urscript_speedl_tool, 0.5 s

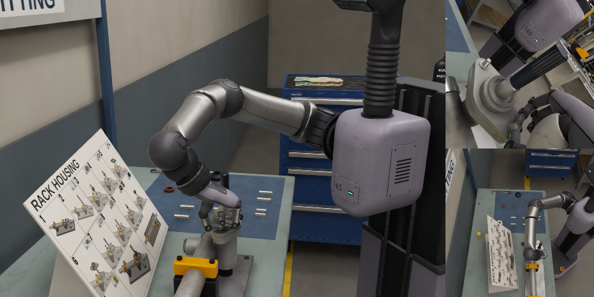R -4 436 806, 0 100 0, 98 0 18, 0, tips 14 29 90, 17 46 92, 6 37 58, -8 34 52. Base. Camera 572, 0 31 95, 100 1 0

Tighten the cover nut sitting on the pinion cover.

speedl(in_tool([0.000, -0.005, 0.002, 0.01, 0.00, 1.64]), a=5)
rq_move(255)
set_thumb([0.000, 0.000, 0.000])
set_index([0.000, 0.000, 0.000])
set_middle([0.000, 0.000, -0.006])
set_ring([0.000, 0.000, -0.005])
set_base([0.000, 0.000, 0.000])
